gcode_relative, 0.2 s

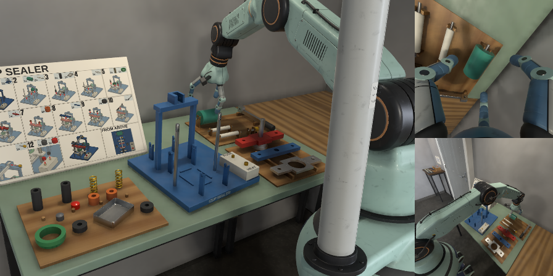R 698 -159 101, 24 -1 -97, 97 -6 24, 103, tips 0 -60 147, 52 30 147, -52 30 147. Base. Camera -325 650 571, 71 -56 -43, -60 -80 7

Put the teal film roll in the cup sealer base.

G91 G1 X8.9 Y-6.2 Z-23.1 A-0.2 B-0.5 C-0.3 S103.7
